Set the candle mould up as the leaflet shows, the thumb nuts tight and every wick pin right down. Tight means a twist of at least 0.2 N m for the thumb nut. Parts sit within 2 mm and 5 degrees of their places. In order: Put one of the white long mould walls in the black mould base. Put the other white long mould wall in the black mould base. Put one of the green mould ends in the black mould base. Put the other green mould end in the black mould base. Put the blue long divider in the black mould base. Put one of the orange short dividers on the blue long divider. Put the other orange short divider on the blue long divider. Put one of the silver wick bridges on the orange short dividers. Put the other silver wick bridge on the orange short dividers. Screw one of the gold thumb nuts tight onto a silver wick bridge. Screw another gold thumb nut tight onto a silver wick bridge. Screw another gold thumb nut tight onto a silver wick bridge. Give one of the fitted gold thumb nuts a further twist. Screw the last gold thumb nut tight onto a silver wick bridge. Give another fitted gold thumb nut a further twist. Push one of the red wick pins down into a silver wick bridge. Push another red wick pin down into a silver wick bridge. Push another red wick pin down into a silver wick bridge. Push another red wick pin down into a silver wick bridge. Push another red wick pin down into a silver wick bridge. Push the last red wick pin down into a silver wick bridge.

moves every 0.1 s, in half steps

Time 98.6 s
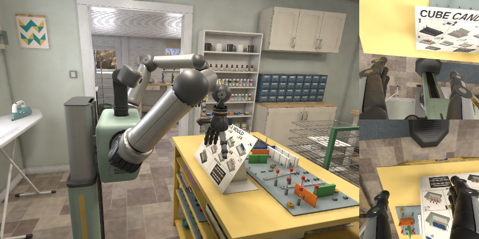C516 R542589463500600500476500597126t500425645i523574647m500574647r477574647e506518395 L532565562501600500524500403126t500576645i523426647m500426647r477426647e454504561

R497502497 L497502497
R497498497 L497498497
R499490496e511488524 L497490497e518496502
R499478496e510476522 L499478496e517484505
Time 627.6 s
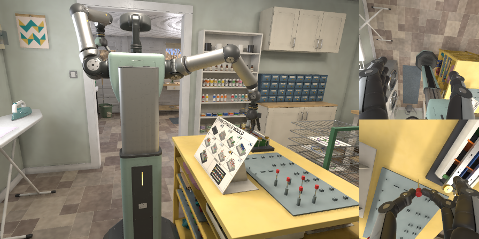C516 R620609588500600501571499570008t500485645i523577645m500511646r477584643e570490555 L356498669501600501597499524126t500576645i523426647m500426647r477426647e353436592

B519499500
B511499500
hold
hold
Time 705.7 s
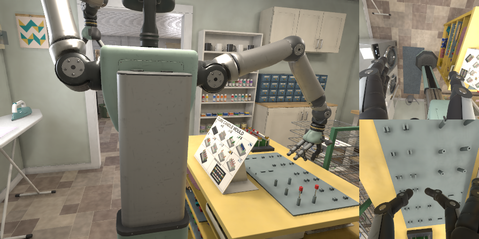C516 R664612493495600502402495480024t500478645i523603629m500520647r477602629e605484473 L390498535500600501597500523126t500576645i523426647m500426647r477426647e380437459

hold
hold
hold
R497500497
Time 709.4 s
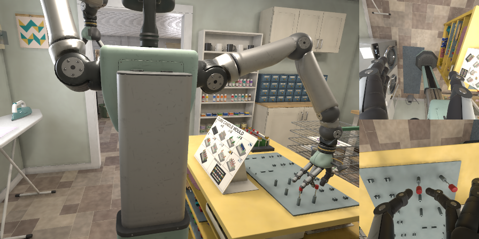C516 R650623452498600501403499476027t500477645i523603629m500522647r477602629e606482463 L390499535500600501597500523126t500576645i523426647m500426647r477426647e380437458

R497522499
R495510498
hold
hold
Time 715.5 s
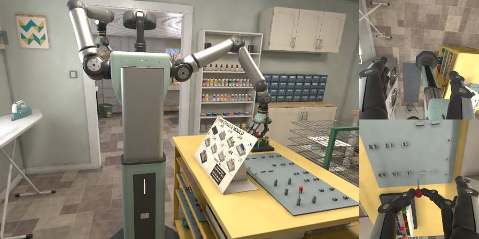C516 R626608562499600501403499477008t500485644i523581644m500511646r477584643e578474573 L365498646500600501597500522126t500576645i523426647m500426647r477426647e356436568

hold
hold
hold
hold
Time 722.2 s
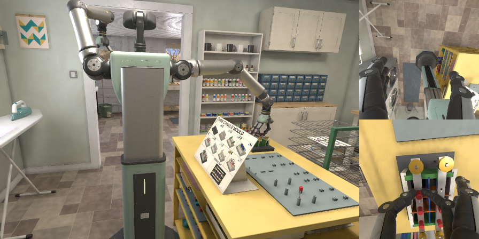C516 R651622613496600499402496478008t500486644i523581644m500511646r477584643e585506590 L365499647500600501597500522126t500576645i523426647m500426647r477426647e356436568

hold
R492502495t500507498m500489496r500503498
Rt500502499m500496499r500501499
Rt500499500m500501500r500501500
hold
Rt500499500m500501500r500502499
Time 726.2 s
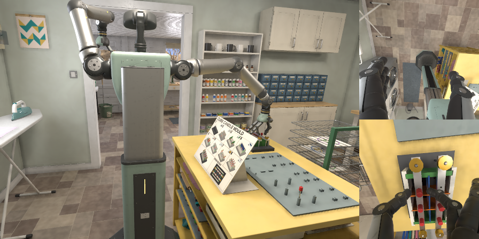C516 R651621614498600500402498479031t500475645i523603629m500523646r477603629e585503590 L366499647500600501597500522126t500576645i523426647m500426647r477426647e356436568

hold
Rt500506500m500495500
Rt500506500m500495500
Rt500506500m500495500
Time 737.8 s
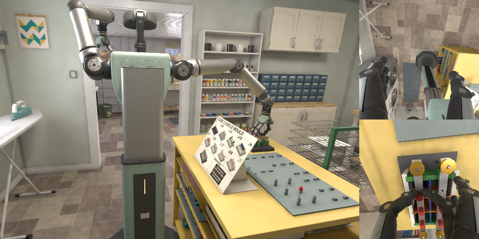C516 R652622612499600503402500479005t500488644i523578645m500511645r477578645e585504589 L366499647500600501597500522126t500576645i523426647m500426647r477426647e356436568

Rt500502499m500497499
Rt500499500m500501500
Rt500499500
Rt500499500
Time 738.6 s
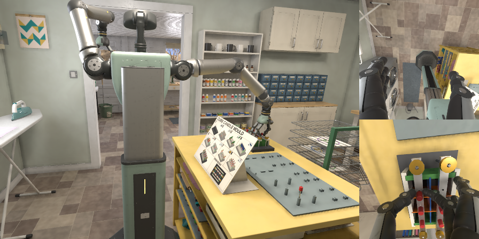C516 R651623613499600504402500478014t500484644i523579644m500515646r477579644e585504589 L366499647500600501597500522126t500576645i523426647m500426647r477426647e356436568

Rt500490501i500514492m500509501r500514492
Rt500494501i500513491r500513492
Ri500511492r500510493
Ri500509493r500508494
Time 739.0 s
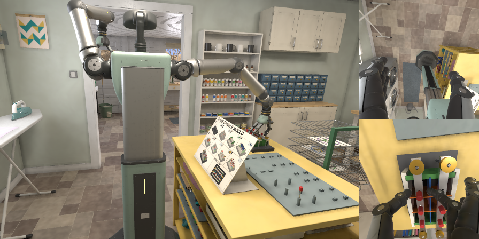C516 R651623613499600504402500479032t500474645i523596634m500524646r477595635e585504589 L366499647500600501597500522126t500576645i523426647m500426647r477426647e356436568

Rr500507494
Ri500504497r500505496
hold
R496496495
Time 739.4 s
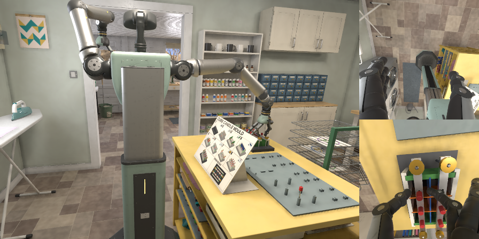C516 R651623613499600504402500479032t500474645i523603629m500524647r477602629e585504589 L366499647500600501597500522126t500576645i523426647m500426647r477426647e356436568

R496478495
R497460497
R497456497
R496464495
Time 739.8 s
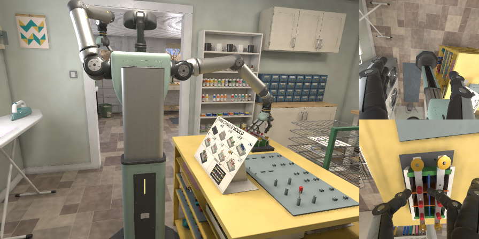C516 R651616613499600504402500479032t500474645i523603629m500524647r477602629e584498589 L366499647500600501597500522126t500576645i523426647m500426647r477426647e356436568

R497478497
hold
hold
hold
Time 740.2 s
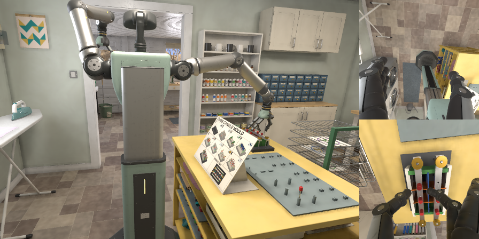C516 R651614613499600504402500478032t500474645i523603629m500524647r477602629e584496588 L366499647500600501597500522126t500576645i523426647m500426647r477426647e356436568

hold
hold
R495508498497498499500
R496520499494498500500
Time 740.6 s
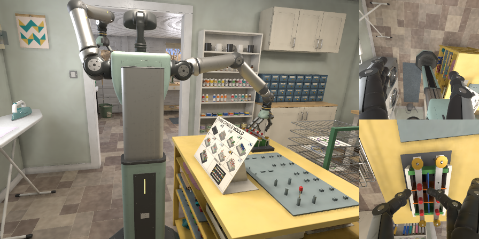C516 R651614613499600503402500478032t500474645i523603629m500524647r477602629e584497589 L365499647500600501597500522126t500576645i523426647m500426647r477426647e356436568

R495524498
R496520495497500499500
R496518495
R495514493
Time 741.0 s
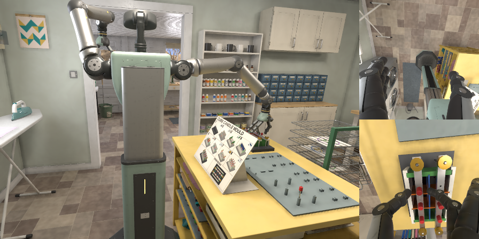C516 R651620614499600500402499478032t500474645i523603629m500524647r477602629e584502590 L366499647500600501597500522126t500576645i523426647m500426647r477426647e356436568

R495506493
hold
hold
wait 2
Rt500502500m500498500
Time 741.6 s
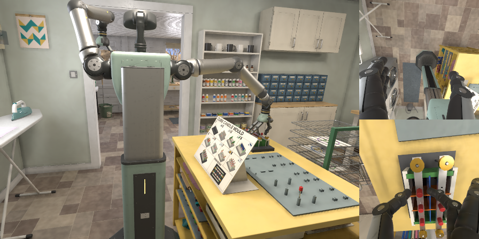C516 R651621614499600500402499478032t500474645i523603629m500524647r477602629e584503590 L366499647500600501597500522126t500576645i523426647m500426647r477426647e356436568

Rt500505500m500495500
Rt500505500
Rt500505500m500495500
Rt500505500m500495500
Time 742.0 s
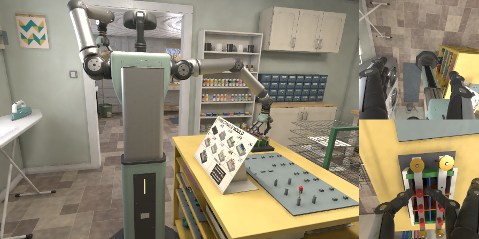C516 R651621614499600500402499478022t500479645i523603629m500519647r477602629e585503590 L366499647500600501597500522126t500576645i523426647m500426647r477426647e356436568

Rt500505500m500495500
Rt500505500m500495500
Rt500505500m500495500
Rt500505500m500495500
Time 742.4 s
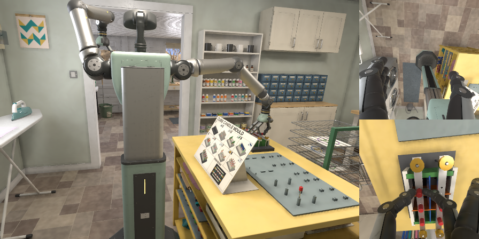C516 R651621614499600500402499478012t500484645i523603629m500514647r477602629e585503590 L366499647500600501597500522126t500576645i523426647m500426647r477426647e356436568

Rt500505500m500495500
Rt500502499m500497499
Rt500505497i500498501m500492496r500498502
Rt500508496i500495504m500486493r500494505
Rt500509496i500494505m500485493
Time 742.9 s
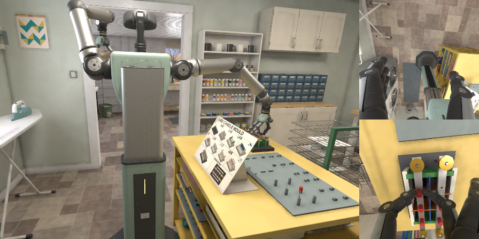C516 R651621614499600500402499478009t500486645i523600631m500512646r477601631e585503590 L366499647500600501597500522126t500576645i523426647m500426647r477426647e356436568

Rt500510496i500494505r500494505
Ri500494505r500494505
Ri500494505r500493505
R496490495i500493505m500485494r500493505
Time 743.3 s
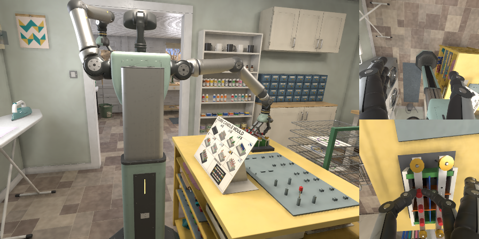C516 R651621614499600500402499478008t500486644i523594636m500512646r477593637e585503590 L366499647500600501597500522126t500576645i523426647m500426647r477426647e356436568

R496486495i500493504r500493504
R495482493i500496502r500493504
R497484492i500496502r500493504
Ri500494503r500493504
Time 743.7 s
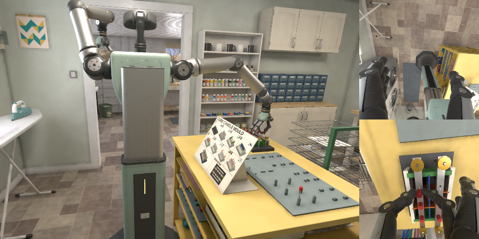C516 R652618613499600500402499478008t500486644i523587640m500512646r477585642e584500590 L366499647500600501597500522126t500576645i523426647m500426647r477426647e356436568

R496496495
Ri500494503
Ri500495502
hold
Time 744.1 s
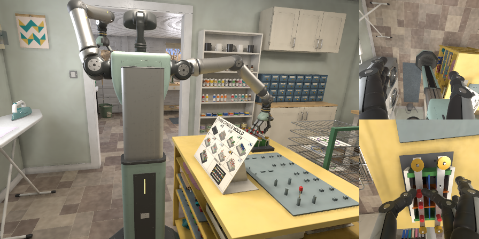C516 R652618613499600500402499478008t500486644i523580644m500512646r477580644e584500590 L366499647500600501597500522126t500576645i523426647m500426647r477426647e356436568

hold
R495506493504500501500
R495514493509500501500
R495516493
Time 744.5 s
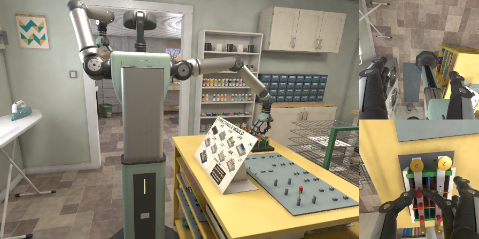C516 R651620613498600503402499479008t500486644i523578645m500512646r477580644e585501589 L365499647500600501597500522126t500576645i523426647m500426647r477426647e356436568

R497514492504498499500
R495514493
R496510495
Rt500508497i500499501m500489495r500499500
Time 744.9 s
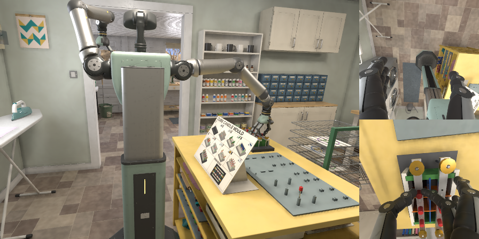C516 R652622613499600505402500478007t500487644i523578645m500511646r477580644e585504588 L366499647500600501597500522126t500576645i523426647m500426647r477426647e356436568

Rt500504499m500494498
R495500498i500502499r500501499
Ri500504498m500494498r500503498
Rt500503499m500495498r500502499
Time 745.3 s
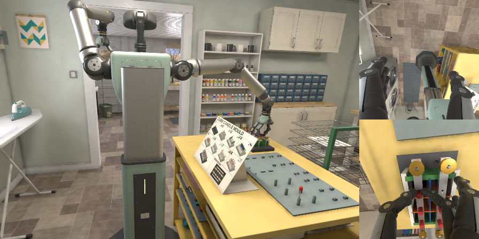C516 R651623613499600505402500478008t500486645i523580644m500511646r477581644e585504588 L366499647500600501597500522126t500576645i523426647m500426647r477426647e356436568

Rt500501499i500500501m500498499r500499500
Rt500500499i500497502m500501500r500498501
Rt500499500
Rt500499500m500501500
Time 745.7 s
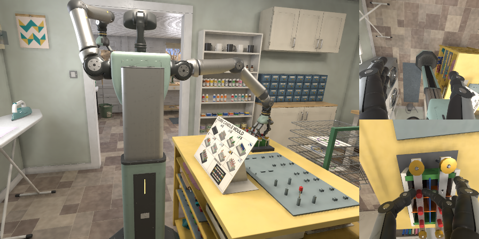C516 R651623613499600505402500478011t500485645i523578645m500513647r477579644e585504589 L366499647500600501597500522126t500576645i523426647m500426647r477426647e356436568

Rt500499500i500499500m500501500
Rt500497500m500503500
Rt500493500i500508496m500507500r500508496
Ri500514492m500506500r500513493
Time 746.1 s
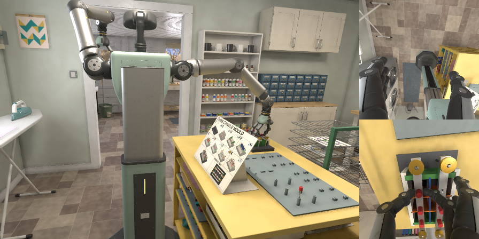C516 R651623613499600505402500478018t500481645i523581644m500517647r477583643e585504589 L366499647500600501597500522126t500576645i523426647m500426647r477426647e356436568

R498498494t500496500i500519488r500514492
Ri500516489r500513491
Ri500512491r500511491
Ri500507494r500509493
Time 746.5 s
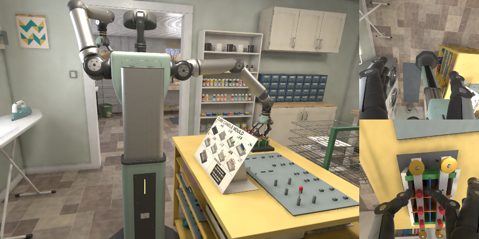C516 R651623613499600505402500478024t500478645i523599632m500520647r477598633e585504589 L366499647500600501597500522126t500576645i523426647m500426647r477426647e356436568

hold
R496496495i500502498
R496484495i500502499
R499470496500500500500
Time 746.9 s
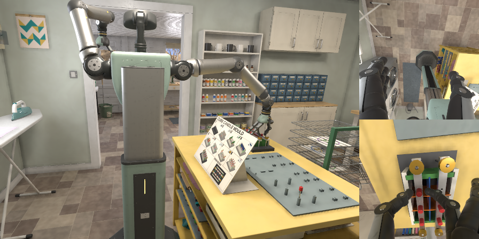C516 R651621613499600505402500478024t500478645i523603629m500520647r477602629e585503588 L366499647500600501597500522126t500576645i523426647m500426647r477426647e356436568

R499460496
R497456497
R497464497
R497474497
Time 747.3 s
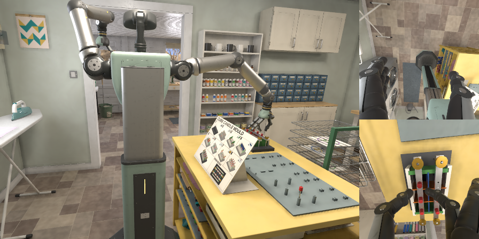C516 R651613613499600505402500478024t500478645i523603629m500520647r477602630e584496588 L365499647500600501597500522126t500576645i523426647m500426647r477426647e356436568

R496488495
hold
hold
hold
hold
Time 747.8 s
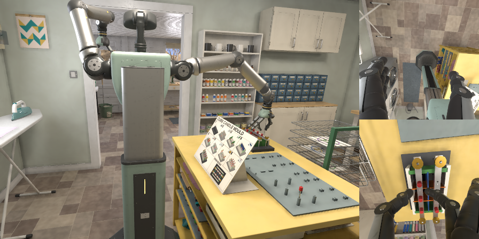C516 R652612613498600505402500478024t500478645i523603629m500520647r477602630e584495588 L366499647500600501597500522126t500576645i523426647m500426647r477426647e356436568

B496500500
B488500500
B478501500
B469501500
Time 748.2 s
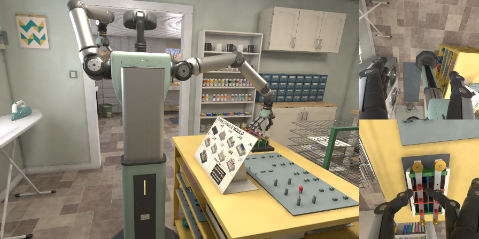C516 R652612609499600504402500478024t500478645i523603629m500520647r477602630e585495583 L366499644500600500597500522126t500576645i523426647m500426647r477426647e357436563

B462501499
B454501499
B448501499
B442501500
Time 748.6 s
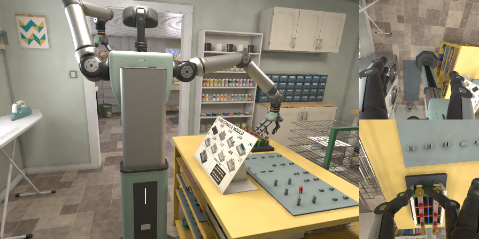C516 R657612589498600505402500479024t500478645i523603629m500520647r477602630e589495564 L371499624500600501598500522126t500576645i523426647m500426647r477426647e361436544

B437501499
B434501499
B431502499
B431502499
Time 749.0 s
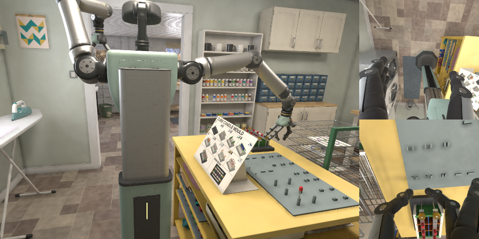C516 R663612561498600505402499479024t500478645i523603629m500520647r477602630e595495537 L377499596500600501598500522126t500576645i523426647m500426647r477426647e367436517

B429502499
B429501499
B431501500
B434501500
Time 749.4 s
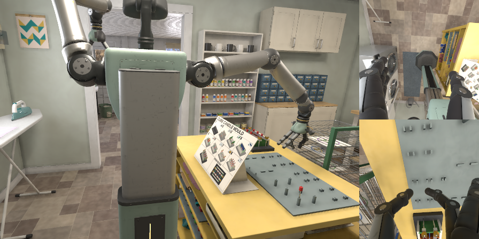C516 R671613530498600505402499479024t500478645i523603629m500520647r477602630e601494507 L386497566500600501598500522126t500576645i523426647m500426647r477426647e373437489

B439502499
B447502499
R489496504 B453502499
B458501499
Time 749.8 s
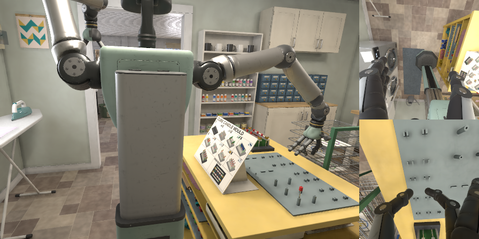C516 R673611507499600505402500479024t500478645i523603629m500520647r477602630e605492483 L387499543501600501598499522126t500576645i523426647m500426647r477426647e377437466

B466501499
B475500500
B483500500
B491500500
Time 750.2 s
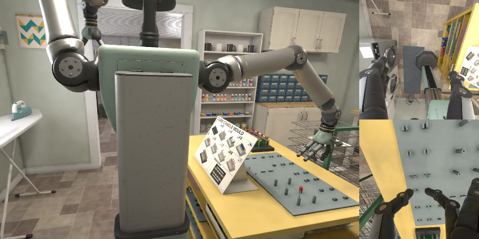C516 R677612495498600505402499479024t500478645i523603629m500520647r477602630e608492472 L392498531500600501598500521126t500576645i523426647m500426647r477426647e380437455

R491496503
hold
hold
hold
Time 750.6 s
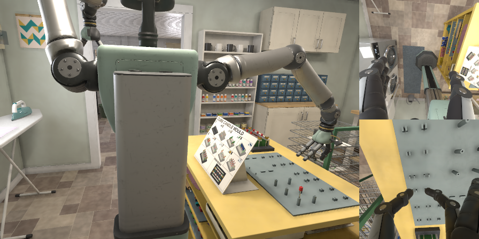C516 R676612495499600505402500479024t500478645i523603629m500520647r477602630e608492471 L390499532500600500598499522126t500576645i523426647m500426647r477426647e380437454

hold
hold
hold
hold
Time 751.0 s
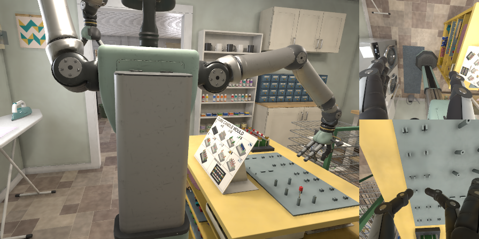C516 R677612494498600505402500479024t500478645i523603629m500520647r477602630e608492471 L391499531500600501598500521126t500576645i523426647m500426647r477426647e380437454

hold
R481500483t500499500m500501500 L499502496
R465500464
R448500445
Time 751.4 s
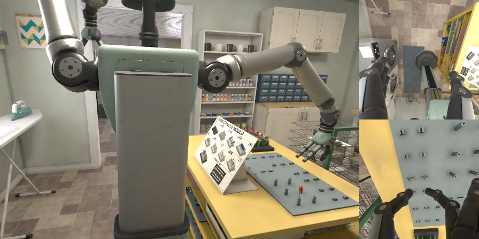C516 R673612492498600505402499479025t500478645i523603629m500520647r477602630e607489470 L391499531500600501598500521126t500576645i523426647m500426647r477426647e379437454

R433498428499498498500t500499500m500501500
R424498421497498499500
R419500417
R418502415498500501500
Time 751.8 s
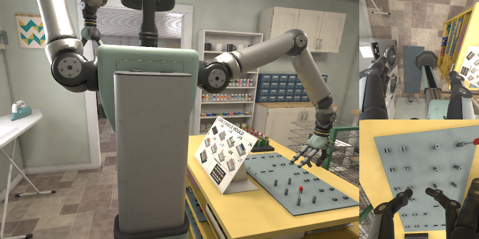C516 R658612476500600503402500478026t500477645i523603629m500521647r477602630e603477467 L391499531500600501598500522126t500576645i523426647m500426647r477426647e379437454

R420502414498498501500
R420502414498498501500
R420502416498500501500
R428500424497500499500
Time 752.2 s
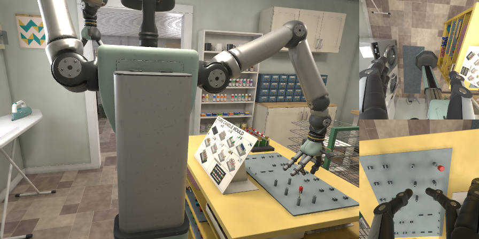C516 R641612458500600502403500477027t500477645i523603629m500521647r477602630e600471465 L391499531500600501598500521126t500576645i523426647m500426647r477426647e380437454

R436502434
R455502453498498501500
R471502468
R486500484
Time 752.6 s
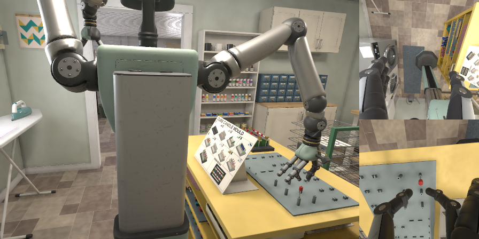C516 R631613448500600501403500476027t500477645i523603629m500521647r477602630e600470464 L391499531500600501598500522126t500576645i523426647m500426647r477426647e380437454

hold
R497500497
hold
hold
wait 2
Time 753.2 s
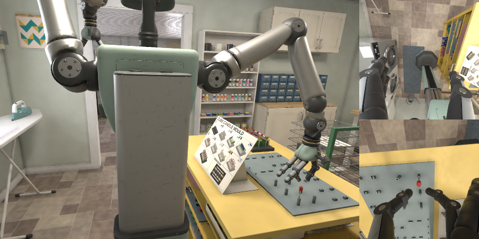C516 R631612447500600501403500476027t500477645i523603629m500521647r477602630e600469464 L391499531500600501598500521126t500576645i523426647m500426647r477426647e380437454

hold
hold
R499502496
hold
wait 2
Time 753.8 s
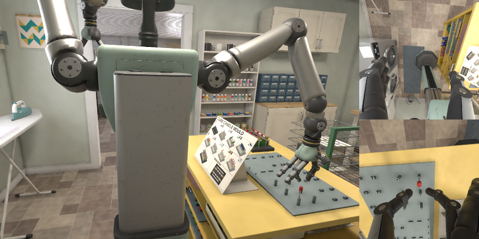C516 R631613447500600501403500476027t500477645i523603629m500521647r477602630e600470464 L391499531500600501598500521126t500576645i523426647m500426647r477426647e380437454

R497520499
R497538499
R497548499
R499546498
